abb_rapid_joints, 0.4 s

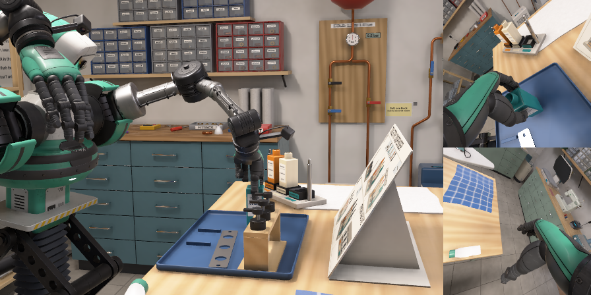R joints 115 83 -67 110 -103 104 -136, 426 -421 336, 0 0 -100, 91 -43 0, 96, tips 15 -12 123, 21 106 124, 4 106 125, -13 107 122, -28 104 102. L joints 117 18 -122 76 100 -105 152, 537 173 97, 0 0 -100, 24 -97 0, 42, tips 15 -17 125, 23 -74 126, 6 -73 126, -10 -40 66, -22 -39 59. Torso joints 254. Camera 963 -1091 435, -37 91 -16, 93 38 -2
T_ROB_R: MoveAbsJ [115.2,83.2,-67.2,109.8,-102.8,103.6,-135.5], vmax, fine, tool0;
T_ROB_R: g_MoveTo 96.0;
T_ROB_R: Set_thumb [15.0,-12.0,123.1];
T_ROB_R: Set_index [21.1,105.7,124.2];
T_ROB_R: Set_middle [4.0,106.2,125.3];
T_ROB_R: Set_ring [-12.5,106.7,121.6];
T_ROB_R: Set_little [-28.2,104.4,102.2];
T_ROB_L: MoveAbsJ [117.5,17.5,-122.3,75.5,99.8,-104.7,152.1], vmax, fine, tool0;
T_ROB_L: g_MoveTo 41.5;
T_ROB_L: Set_thumb [15.2,-17.0,124.6];
T_ROB_L: Set_index [23.4,-73.7,125.5];
T_ROB_L: Set_middle [6.3,-73.3,126.1];
T_ROB_L: Set_ring [-10.0,-40.4,65.9];
T_ROB_L: Set_little [-21.5,-39.5,59.0];
Set_torso [254.4];

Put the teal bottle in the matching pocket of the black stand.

T_ROB_L: MoveAbsJ [117.9,17.7,-122.0,75.8,100.0,-105.1,152.0], vmax, fine, tool0;
T_ROB_L: g_MoveTo 24.5;
T_ROB_L: Set_thumb [16.2,-38.1,119.6];
T_ROB_L: Set_index [22.5,-63.4,123.5];
T_ROB_L: Set_middle [6.3,-62.4,122.4];
T_ROB_L: Set_ring [-10.0,-40.4,62.9];
T_ROB_L: Set_little [-21.0,-39.5,56.5];
